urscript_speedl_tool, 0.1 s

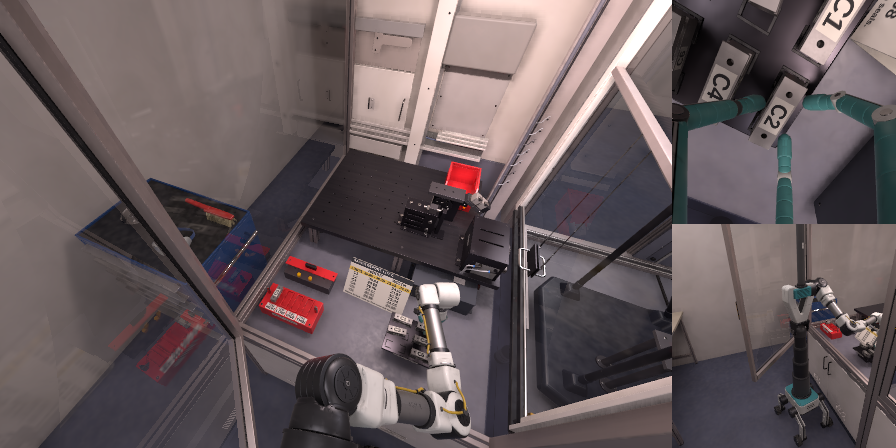R 382 1193 458, 0 100 0, 39 0 92, 43, tips 0 -28 199, 24 14 200, -24 14 199. Base. Head -80 49. Camera 1293, 0 76 66, 100 0 0

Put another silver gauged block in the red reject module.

speedl(in_tool([0.000, 0.000, 0.000, 0.00, 0.00, 0.00]), a=5)
rq_move(196)
set_thumb([0.000, 0.028, -0.002])
set_index([-0.021, -0.013, 0.001])
set_middle([0.015, -0.015, 0.001])
set_base([0.000, 0.000, 0.00])
set_head([0.00, 0.00])
